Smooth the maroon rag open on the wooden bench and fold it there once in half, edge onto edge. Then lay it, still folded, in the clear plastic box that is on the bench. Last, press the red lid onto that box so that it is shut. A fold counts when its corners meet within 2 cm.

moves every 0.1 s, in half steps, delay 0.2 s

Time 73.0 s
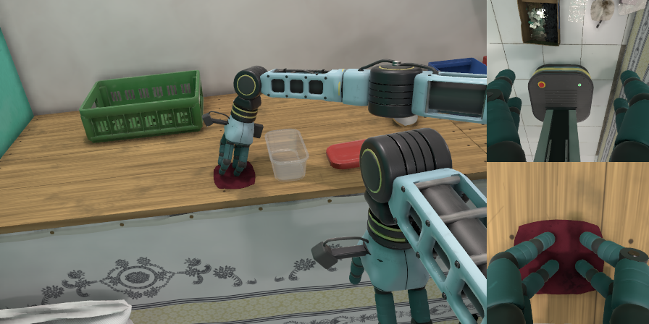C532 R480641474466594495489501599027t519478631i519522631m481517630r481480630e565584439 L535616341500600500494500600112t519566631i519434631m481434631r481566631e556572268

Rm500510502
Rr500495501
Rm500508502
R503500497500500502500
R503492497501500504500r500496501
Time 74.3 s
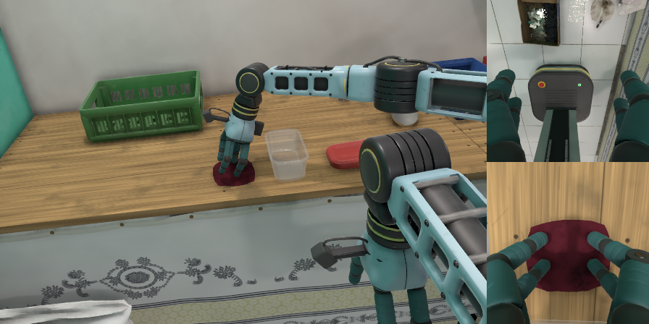C532 R481638474465593496489500599046t519469631i519531631m481533631r481469631e570584444 L535616341500600500494500600112t519566631i519434631m481434631r481566631e556572268

R506498490
R505504495
R503512497
R503516497
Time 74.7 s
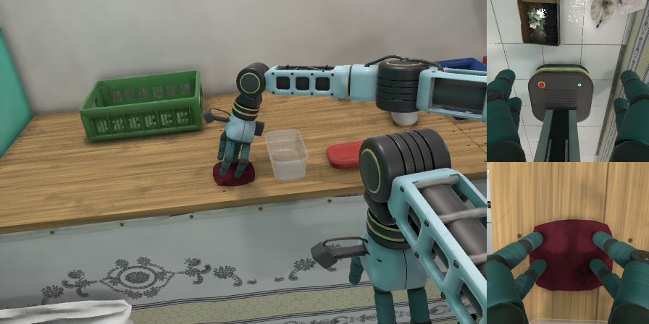C532 R481638473465594496489500599055t519464631i519536631m481535631r481465631e571584445 L535616341500600500494500600112t519566631i519434631m481434631r481566631e556572268

R503516497t500502500i500497500m500497500r500503500
R503510495t500506499i500490499m500490499r500510499
R504506493t500502500i500497500m500497500r500503500
Rt500511498i500483497m500482496r500518496
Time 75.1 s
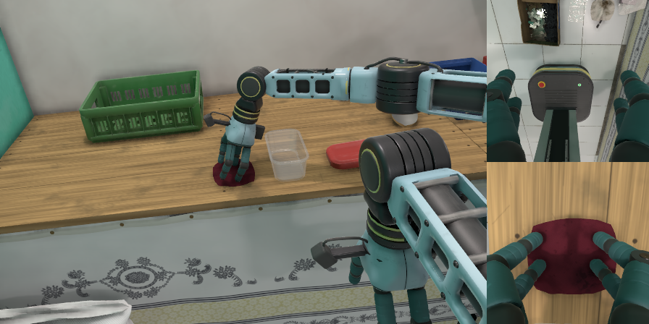C532 R481640473465593496488500599050t519467631i519533631m481534631r481466631e571585444 L535616341500600500494500600112t519566631i519434631m481434631r481566631e556572268

R502506493t500517496i500476493m500473492r500526492
R502506493t500520495i500472491m500469490r500530490
R502502491t500495502i500508502m500507502r500493502
R504496491m500518506r500483506
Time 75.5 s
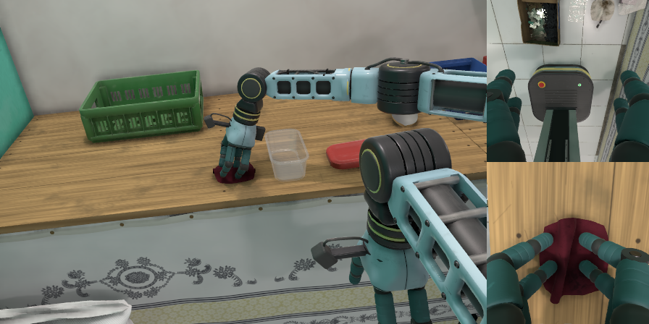C532 R481642472465594496488500599011t519483627i519511626m481511625r481489625e571586445 L535616341500600500494500600112t519566631i519434631m481434631r481566631e556572268

R504496491m500522506r500479506
Rt500496501m500517504r500483504
Rm500513502r500487502
Rm500511502r500489502
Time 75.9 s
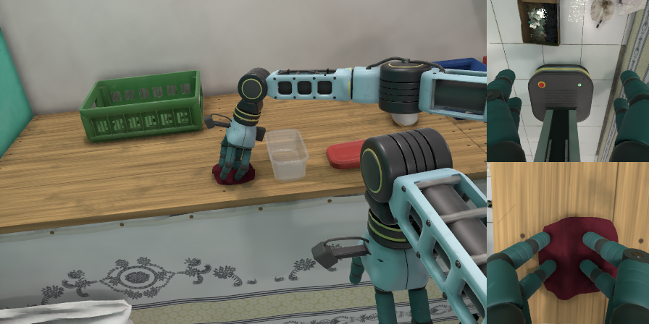C532 R481641471465593496488500599038t519472631i519526631m481526630r481475630e572585445 L535616340500600500494500600112t519566631i519434631m481434631r481566631e556572268

Rr500491501
hold
Rr500494501
Rm500506501
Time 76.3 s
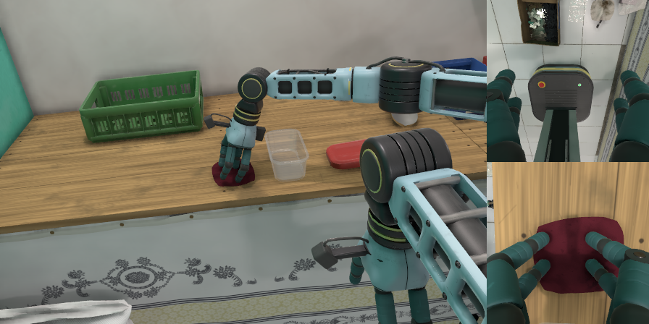C532 R481640471465594496488500599039t519472631i519527631m481530631r481468631e572585445 L535616340500600500494500600112t519566631i519434631m481434631r481566631e556572268

Rr500497501
R503506495m500505501
R508506482r500498501
R510506468m500504501r500499501
R514504459
R514498459m500498500r500498500
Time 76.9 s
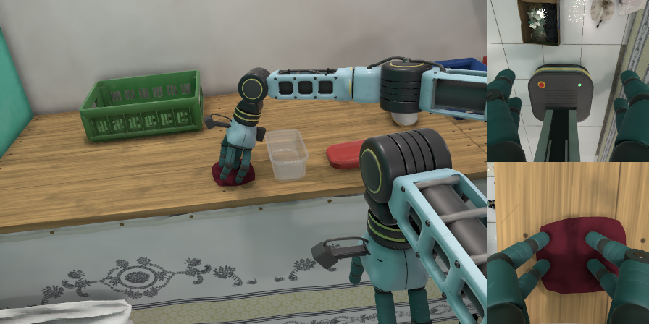C532 R482640469465594496489500599039t519472631i519527631m481535632r481471632e574585447 L535616341500600500494500600112t519566631i519434631m481434631r481566631e556572268

R510482468m500495500
R506472482t500496500i500504500m500497499r500493500
R502470493m500498499r500495500
R502478500500498500500t500493500i500507500m500502499r500495500
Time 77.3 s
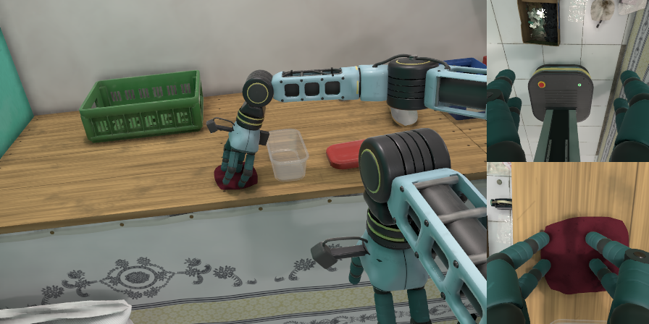C532 R483639464465594496488500599041t519471631i519528631m481533632r481469632e577585450 L535616341500600500494500600112t519566631i519434631m481434631r481566631e556572268

Rr500498500
R500496502500498498500t500493500i500508501m500506500r500495500
R500496502500498498500
R500498502501498498500t500494500i500508500m500507500r500493500
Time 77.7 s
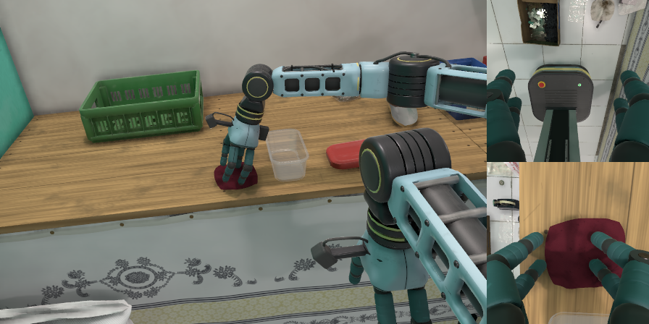C532 R483637464465594496488500599055t519464631i519535631m481535631r481464632e577584450 L535616341500600500494500600112t519566631i519434631m481434631r481566631e556572268

R500498502501496498500
R500498502t500493500i500507500m500507500r500493500
R500498502i500505500
R501498504501498498500t500493500i500507500m500507500r500493500
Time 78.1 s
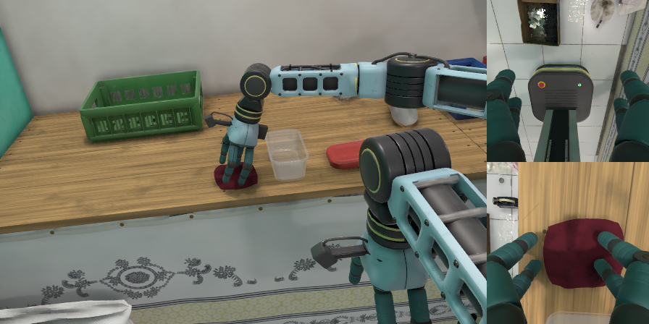C532 R483637465467594495486500599069t519457631i519542631m481542631r481458632e576584449 L535616341500600500494500600112t519566631i519434631m481434631r481566631e556572268

hold
R501498504501498498500t500493500i500508500m500508500r500492500
R500498502500496498500
R500496502500496498500t500493500i500507500m500508500r500492500
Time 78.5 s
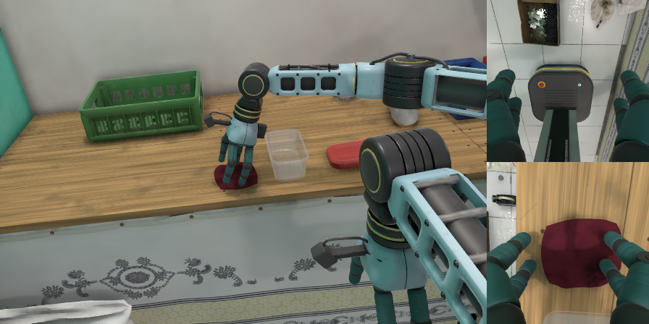C532 R483637466468595495485500599083t519450631i519549631m481549631r481451632e575584448 L535616341500600500494500600112t519566631i519434631m481434631r481566631e556572268

R500496502
R500496502501498498500t500494500i500507500m500507500r500493500
R501498504501498498500
R500498502501498498500t500493500i500508500m500507500r500493500
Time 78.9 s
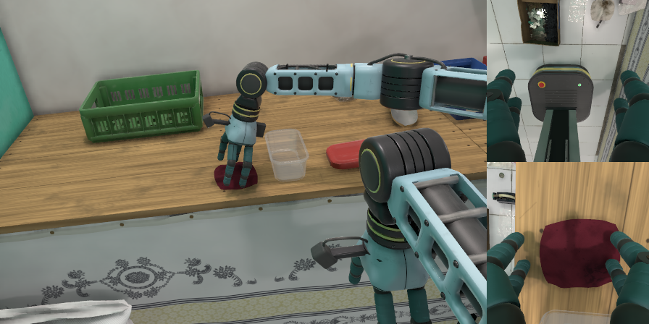C532 R482637466469595495483500599098t519442631i519557631m481557631r481443632e573584447 L535616341500600500494500600112t519566631i519434631m481434631r481566631e556572268

R501498504501498498500
R500498502501498498500t500495500i500505500m500505500r500495500
R501498504501498498500
hold
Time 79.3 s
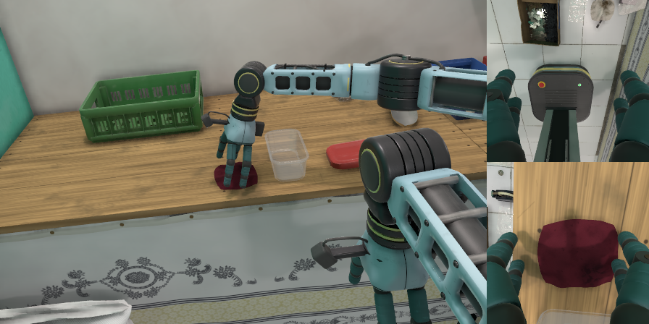C532 R482637467470595495482500598112t519435631i519564631m481564631r481436632e571584445 L535616341500600500494500600112t519566631i519434631m481434631r481566631e556572268

R502498501500498498500
hold
hold
hold
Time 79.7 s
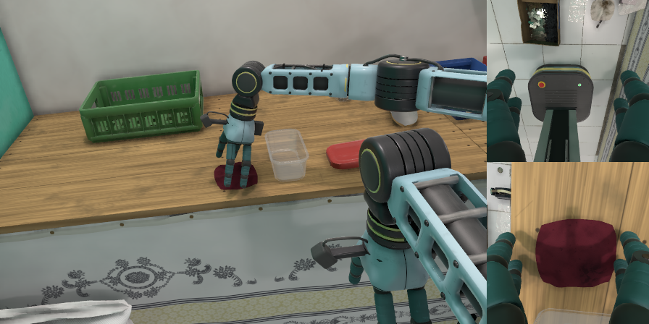C532 R482637468472596494481500598112t519434631i519566631m481566631r481434632e570584444 L535616341500600500494500600112t519566631i519434631m481434631r481566631e556572268

hold
R502506508501500504500
R500516516500500508500
R501524518
R501526512
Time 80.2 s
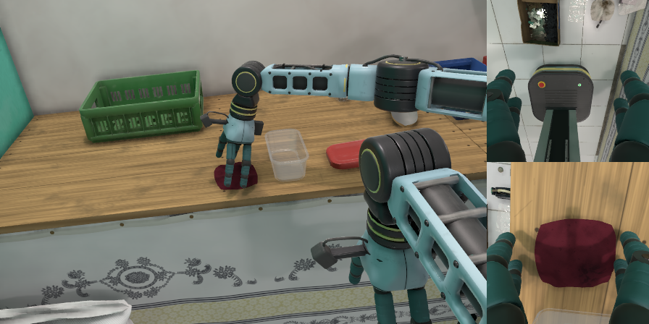C532 R482638469470595494481500598112t519434631i519566631m481566631r481434632e570584444 L535616341500600500494500600112t519566631i519434631m481434631r481566631e556572268

hold
hold
R504502499
Rt500504500i500497500m500497500r500504500
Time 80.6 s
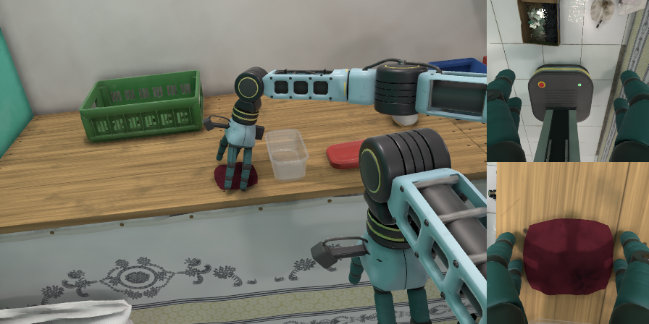C532 R482641470468595494481500598112t519434631i519566631m481566631r481434632e570585443 L535616341500600500494500600112t519566631i519434631m481434631r481566631e556572268

Rt500507502i500489503m500489503r500511503
Rt500517504i500473505m500472505r500528505
Rt500527504i500457503m500456503r500544503
Rt500522502i500465500m500462501r500538501
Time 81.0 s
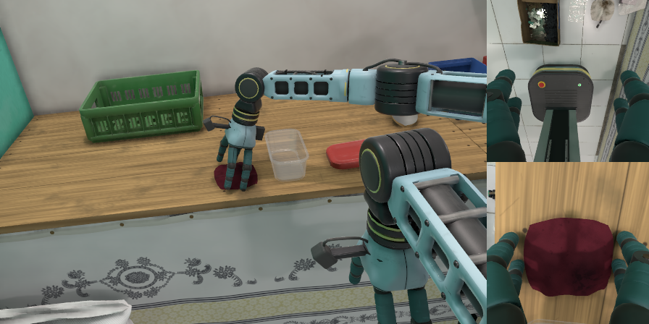C532 R482641470468595494481500598097t519442633i519555634m481559633r481441633e570585444 L535616341500600500494500600112t519566631i519434631m481434631r481566631e556572268

Rt500486496i500520495m500515495r500486495
Rm500531493r500471493
Rm500539491r500464491
Rm500530490r500478493
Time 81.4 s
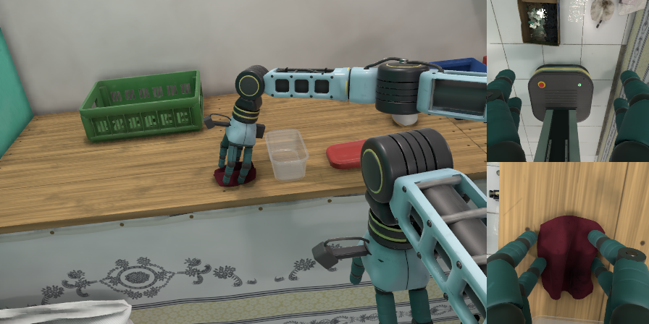C532 R482640470469595494481500598088t519444633i519548635m481547634r481449634e570585443 L535616340500600500494500600112t519566631i519434631m481434631r481566631e556572268

R501500498m500509497r500488495
Rm500496502r500495498
Rm500491504r500505502
Rm500492503r500509504
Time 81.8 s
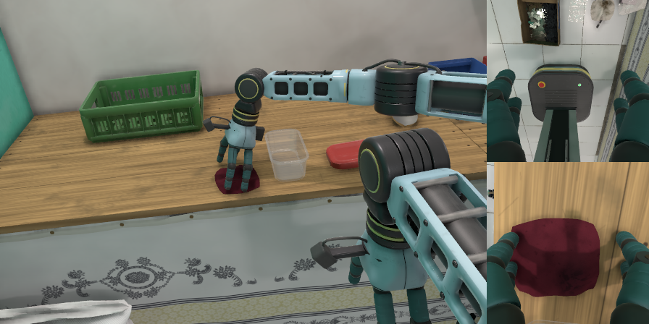C532 R482641470469595494481500598108t519438631i519562631m481570628r481428627e570586443 L535616341500600500494500600112t519566631i519434631m481434631r481566631e556572268

Rt500502501i500496501m500491503r500513505
Rt500513503i500480504m500478505r500525506
Rt500525503i500461502m500461503r500542504
Rt500532501i500451497m500450498r500552499
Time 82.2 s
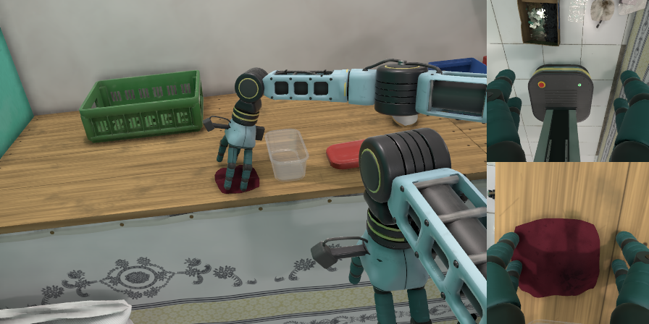C532 R482641470468595494481500598099t519441633i519557633m481559632r481439631e570585443 L535616341500600500494500600112t519566631i519434631m481434631r481566631e556572268

Rt500523498i500465494m500460495r500540495
Rt500480496i500530496m500526495r500474495
Ri500542499m500547495r500455495
Rm500555492r500447492
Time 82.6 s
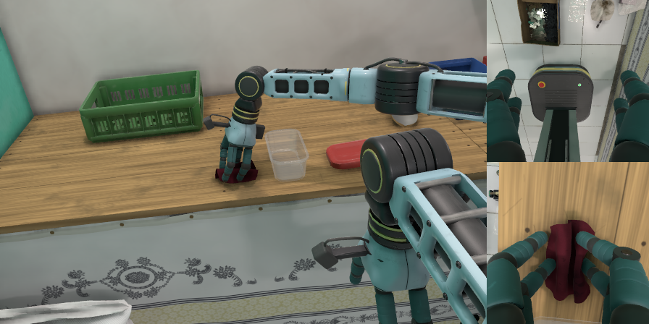C532 R482640470468595494481500598039t519465634i519520632m481520632r481478632e569585443 L535616341500600500494500600112t519566631i519434631m481434631r481566631e556572268

Rm500540488r500464489
Rm500512496r500484494
Rt500499500m500492503r500503501
Rm500485506r500514506
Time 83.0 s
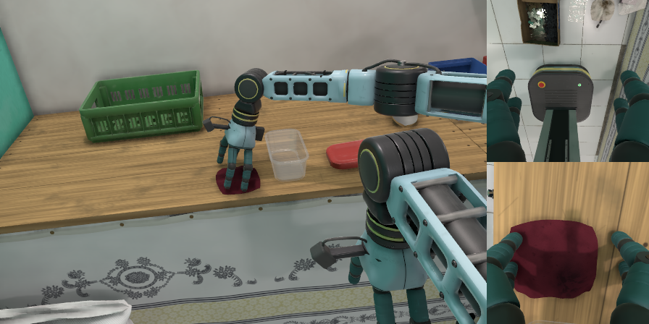C532 R482642470469595494481500598100t519442631i519558631m481575625r481425625e570586443 L535616341500600500494500600112t519566631i519434631m481434631r481566631e556572268

Rm500488505r500515506
Rt500504501i500497500m500490503r500513504
Rt500504500m500493501r500509502
Rt500504501i500495501m500494502r500507502
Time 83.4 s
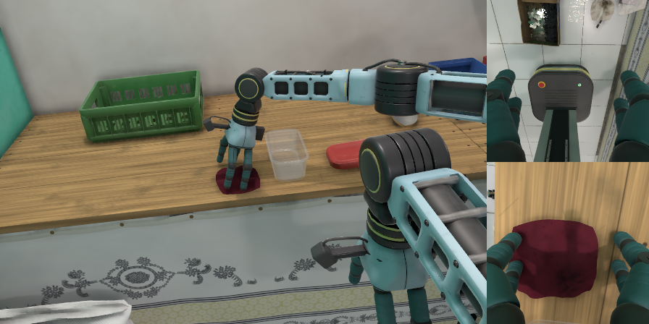C532 R482641470468595494481500598100t519442631i519558631m481560631r481438630e570585443 L535616341500600500494500600112t519566631i519434631m481434631r481566631e556572268

Rt500511501i500482502m500481502r500519503
Rt500520501i500470500m500469501r500531502
Rt500529498i500457494m500454495r500546496
Rt500525496i500464491m500460492r500541492
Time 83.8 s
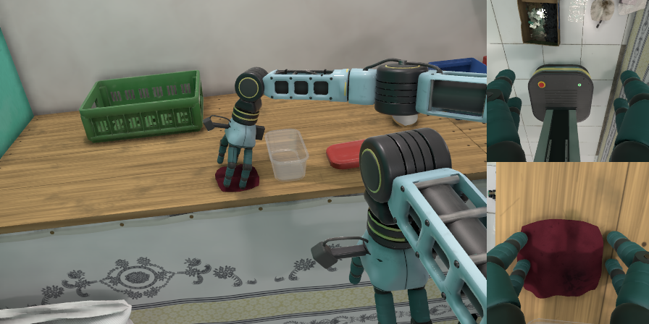C532 R482640470468595494481500598071t519455632i519542633m481547633r481452633e570585443 L535616341500600500494500600112t519566631i519434631m481434631r481566631e556572268

Rt500484499i500523499m500521498r500484497
Rm500534501r500464498
Rm500538501r500454498
Rm500527498
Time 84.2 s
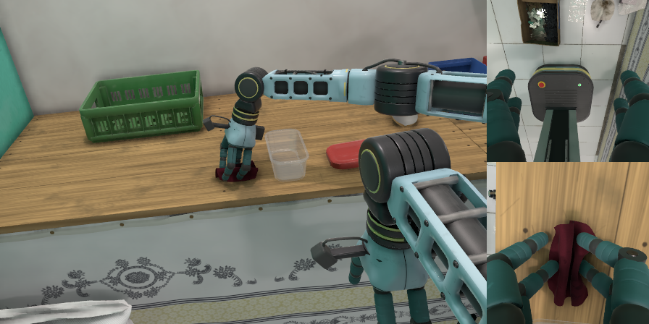C532 R482640470469595494481500598064t519456632i519536632m481533632r481463632e570585443 L535616341500600500494500600112t519566631i519434631m481434631r481566631e556572268

Rm500519497r500496500
Rm500513498r500507502
hold
Rm500495501r500508502
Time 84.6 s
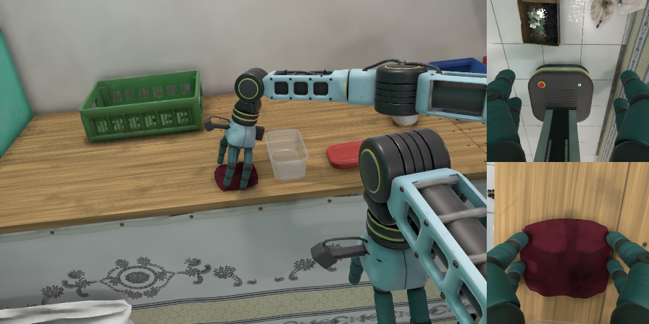C532 R482641470469595494481500598087t519448631i519551631m481560629r481441629e570585443 L535616341500600500494500600112t519566631i519434631m481434631r481566631e556572268

Rt500502500i500499500m500491502r500507501
Rm500491502r500505501
Rt500501500m500492501
Rt500504500i500493500m500492501r500508501
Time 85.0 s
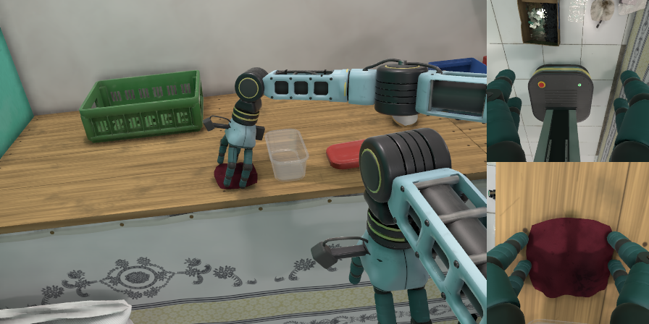C532 R482641470468595494481500598085t519450631i519551631m481556631r481447631e570585443 L535616341500600500494500600112t519566631i519434631m481434631r481566631e556572268

Rt500509501i500486501m500486502r500515502
Rt500499500i500501500m500497500r500502500
Ri500505500
hold
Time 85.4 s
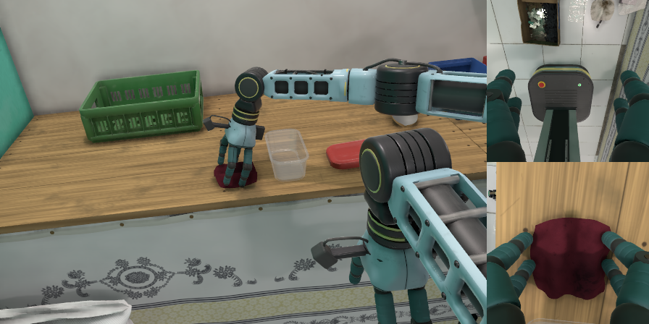C532 R482641470468595494481500598072t519455632i519543632m481548632r481453632e570585443 L535616341500600500494500600112t519566631i519434631m481434631r481566631e556572268

Rr500497499
Rm500502500r500497500
Rm500502500r500497500
Rm500503500
R501498498r500498500
R501488498
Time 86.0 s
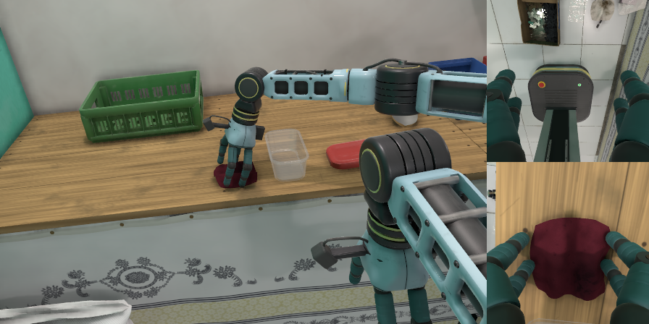C532 R482641470468595494481500598084t519450631i519550631m481549631r481450631e570585443 L535616341500600500494500600112t519566631i519434631m481434631r481566631e556572268

R501476498t500504500i500497500m500498500r500503500
R503470497t500507501i500489501m500487501r500513501
R503472497t500516500i500475499m500473499r500527499
R503480495t500504500i500497500m500496500r500505500
R503484495500502498500t500504499i500496499m500496499r500505499
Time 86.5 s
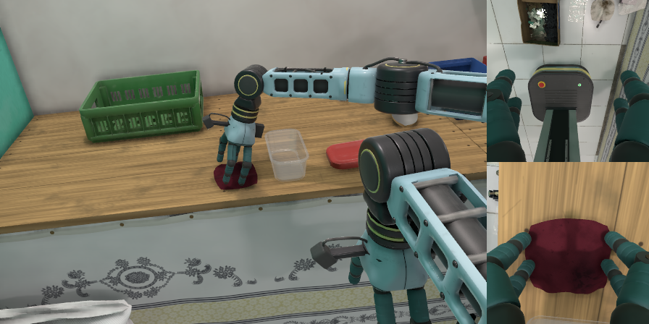C532 R482638470468595494481500598073t519455632i519544632m481544632r481456632e570584444 L535616341500600500494500600112t519566631i519434631m481434631r481566631e556572268

R503486495t500502500m500502500r500498500
R503486495t500504500
hold
hold
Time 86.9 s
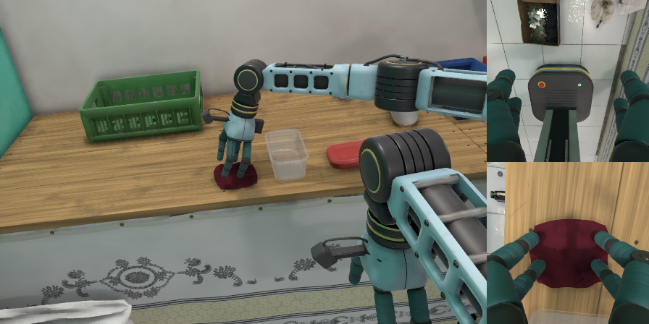C532 R482636470469595494482500598058t519462631i519537631m481536631r481464631e570583444 L535616341500600500494500600112t519566631i519434631m481434631r481566631e556572268

hold
hold
R512512507501498496500i500499500m500499500r500501500
R522526513502498493500t500505499i500492499m500492499r500508499
R522536513502498493500t500501500i500499500m500499500r500501500
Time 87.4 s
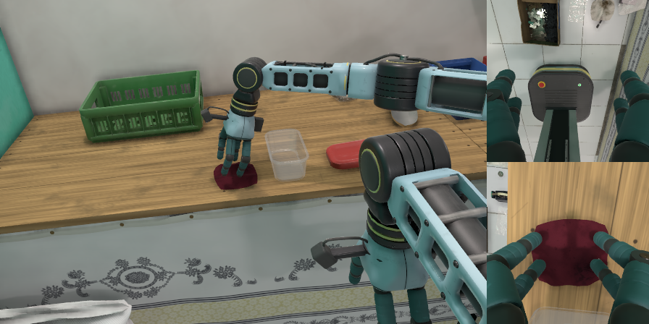C532 R482635470469595494482500598056t519464631i519536631m481536631r481464631e570583444 L535616341500600500494500600112t519566631i519434631m481434631r481566631e556572268

R517534508t500507499i500490499m500490499r500510499
R509524504501500498500t500499500i500502500m500502500r500498500
R506512499501500498500t500499500
R510504489502504491500
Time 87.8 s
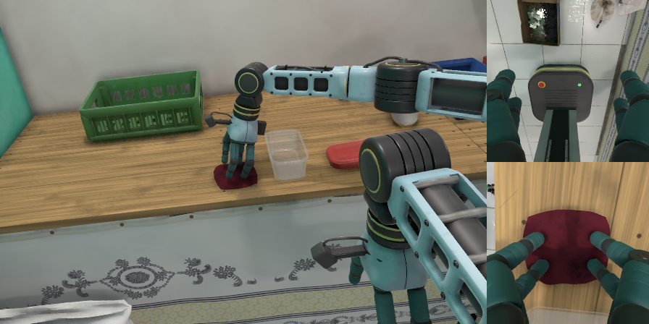C532 R484640472472596495481500598045t519468631i519530631m481530631r481470631e570585443 L535616341500600500494500600112t519566631i519434631m481434631r481566631e556572268

R518506481502506483500m500505500r500495500
R522506474503508479500
R525506469502510475500m500502501r500495501
R526506466502510475500e484492487
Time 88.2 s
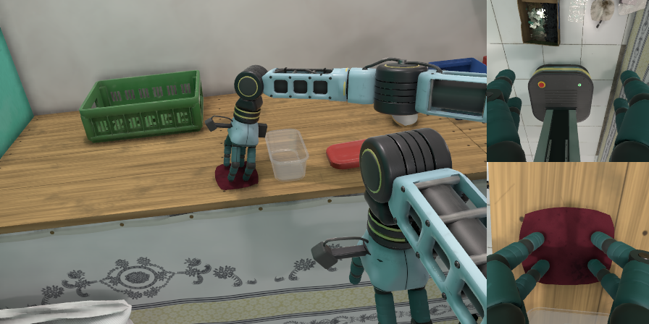C532 R486641471477597496483500598051t519466631i519534631m481534631r481468630e569585443 L535616341500600500494500600112t519566631i519434631m481434631r481566631e556572268

R526506464503512472500r500495501
R526506464503510472500
R526506466504510474500
R521506476501508481500m500499500
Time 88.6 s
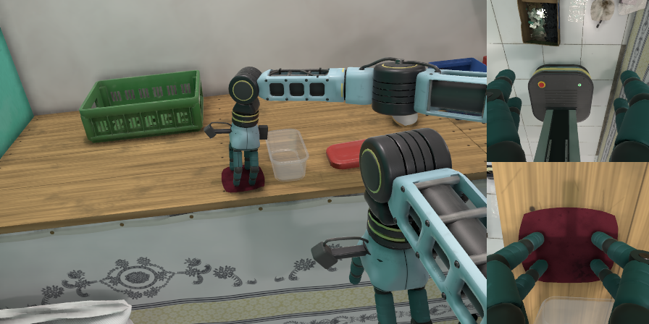C532 R489642466490599499488500599051t519466631i519534631m481536631r481466631e567583441 L535616341500600500494500600112t519566631i519434631m481434631r481566631e556572268

R514504484m500498500
hold
hold
hold
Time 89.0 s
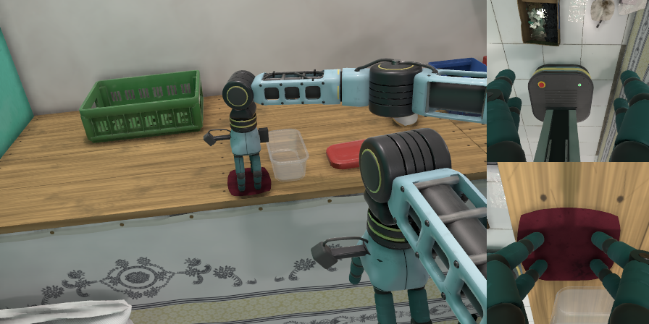C532 R492642463499600500492500600051t519466631i519534631m481535631r481466631e565583439 L535616341500600500494500600112t519566631i519434631m481434631r481566631e556572268

Rm500498500
Rt500506500i500494500m500494500r500504500
R502504501t500512500i500488500m500488500r500512500
R503504503m500488500
R501506506t500510497i500484496m500483496r500517496
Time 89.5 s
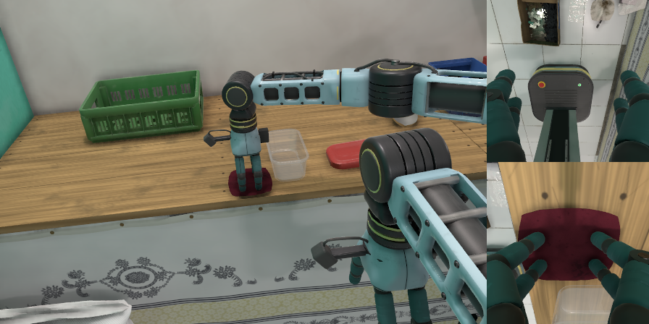C532 R492642463500600500492500600042t519471631i519529631m481531631r481468631e565583439 L535616341500600500494500600112t519566631i519434631m481434631r481566631e556572268

R502508508t500520492i500469487m500468487r500532487
R502508508t500525489i500464481m500463481r500537481
R502504508t500516494i500477489m500477489r500524489
R502500508t500506500i500492498m500490497r500511497
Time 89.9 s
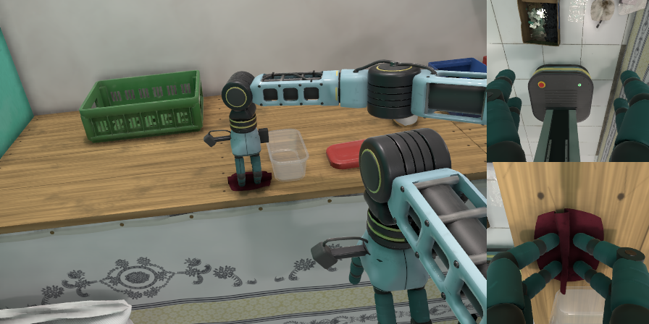C532 R492643464500600500492500600000t519490626i519505624m481508625r481492625e564584438 L535616341500600500494500600112t519566631i519434631m481434631r481566631e556572268

R502500508t500503501i500498501m500495500r500505500
Rt500501502i500501502m500498501r500502501
R503502503t500500501i500502502m500500501r500500501
Rt500499502i500503503m500502502r500498502
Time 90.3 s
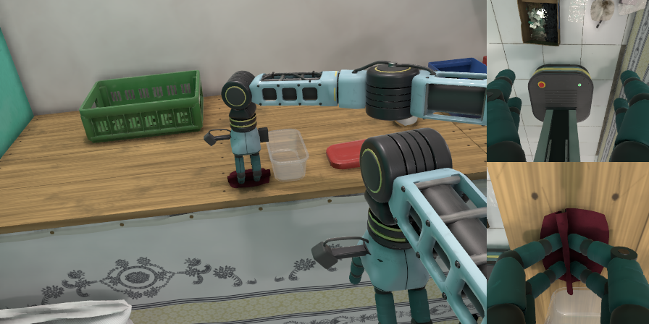C532 R492643465500600499492501600000t519490628i519506626m481508627r481491627e563583436 L535616340500600500494500600112t519566631i519434631m481434631r481566631e556572268

Rt500498502i500504503m500503502r500497502
Rm500503502r500497502
Rm500503502
Ri500503501r500497501
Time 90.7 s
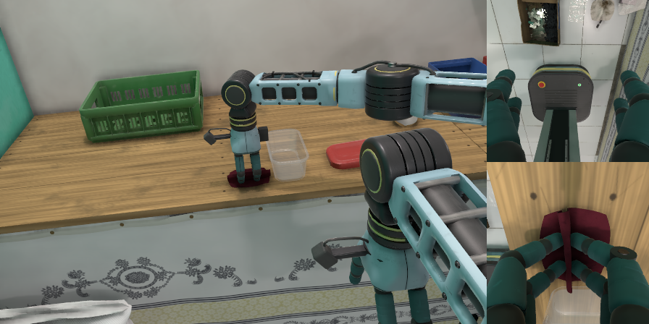C532 R492643465500600500492500600004t519489629i519509629m481510629r481489629e563583436 L535616341500600500494500600112t519566631i519434631m481434631r481566631e556572268

Rt500498501m500503501
Ri500504501m500504501r500496501
R504504499t500492502i500509502m500509502r500491502
R503502497t500482503i500519503m500519503r500482503
R503502495502500500500t500476502i500525502m500525502r500476502
R502500493t500478501i500523501m500523501r500478501
R502502493t500482499i500519499m500519499r500481499
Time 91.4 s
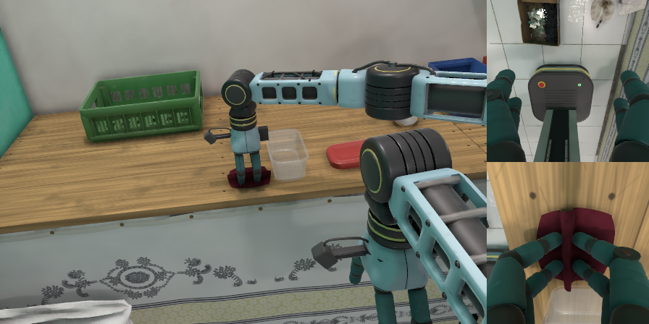C532 R492642465500600500492500600023t519480631i519519631m481519631r481480631e563583437 L535616341500600500494500600112t519566631i519434631m481434631r481566631e556572268

R502502493502500500500t500487499i500514499m500514499r500485499
R502502493t500491499i500510499m500510499r500488499
R504500493i500504500m500502500
R504500493t500506500i500490500m500489500r500509500
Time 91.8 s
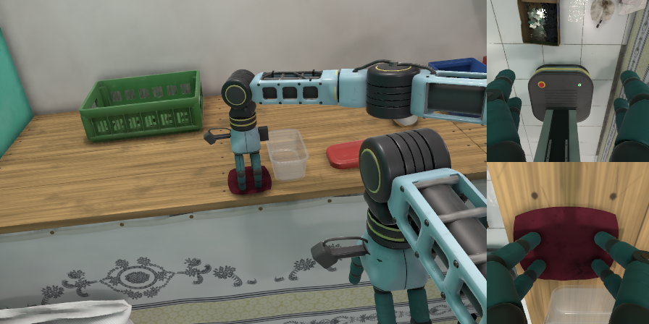C532 R492642465500600500492500600065t519459630i519541631m481541630r481460630e564583438 L535616341500600500494500600112t519566631i519434631m481434631r481566631e556572268

Rt500519499i500472497m500472497r500529497
R502500493t500529495i500458489m500459489r500543489
R502500493t500528493i500462486m500463486r500540486
Rt500517496i500479493m500480493r500522493
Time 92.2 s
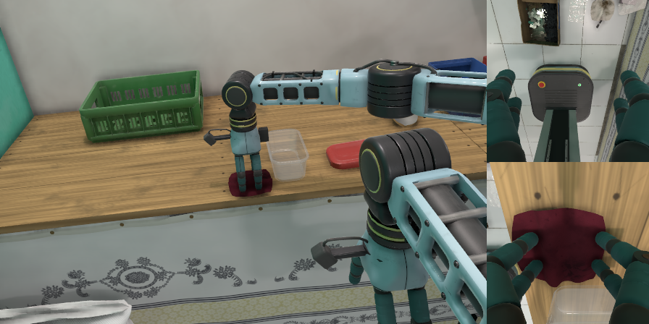C532 R492642464500600501492499600042t519469630i519527630m481526630r481473630e565583438 L535616341500600500494500600112t519566631i519434631m481434631r481566631e556572268

R504496493t500506501i500498502m500497501r500504501
Rt500500503i500506506m500500503r500500503
Rt500499503i500507505m500502503r500498503
Ri500506504
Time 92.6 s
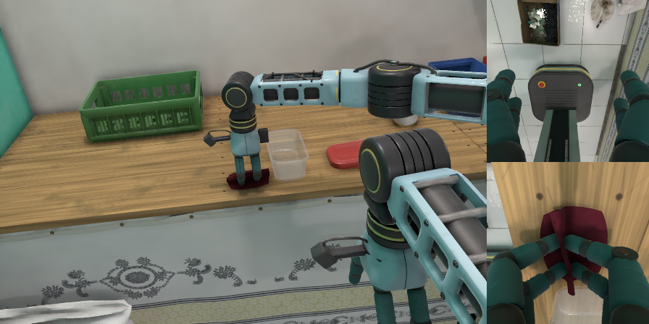C532 R492643463500600501492499600001t519488627i519504624m481509626r481492626e565583439 L535616341500600500494500600112t519566631i519434631m481434631r481566631e556572268

Rm500503502r500498502
Rt500499501i500503502m500503502r500498502
Rt500498501i500503502r500497502
Rm500502501
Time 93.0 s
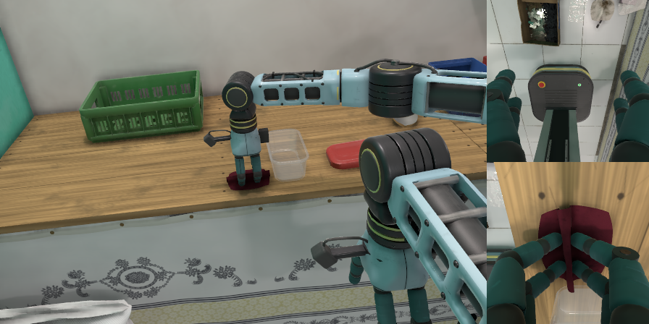C532 R492642463500600501492499600009t519487629i519512629m481512629r481489629e565583439 L535616341500600500494500600112t519566631i519434631m481434631r481566631e556572268

Ri500502501m500502501
Rr500498501
R502498493i500502501
R503498487498500500500m500501501
R503494487t500499501
R503490489t500499501m500501501
R503488495t500494501i500506501m500506501r500494501
